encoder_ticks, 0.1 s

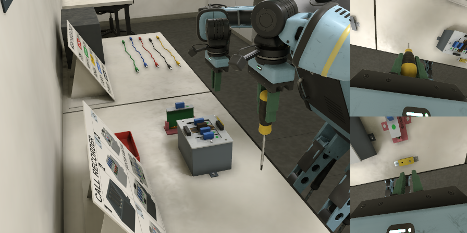R joints 102 53 -77 134 -93 97 -100, 360 -205 145, 0 0 -100, 1 -100 0, 18. L joints 135 60 -85 110 -72 107 -127, 435 313 312, -1 0 -100, 1 -100 0, 29. Torso joints 423. Base. Camera 794 965 702, -20 -85 -48, -97 25 -4
3212,2652,1176,3578,985,3156,910,18,3580,2736,1078,3301,1223,3267,606,29,423,0,0,2048

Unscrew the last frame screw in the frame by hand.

3237,2563,1172,3526,1003,3174,947,18,3575,2737,1076,3301,1221,3263,605,0,425,0,0,2048
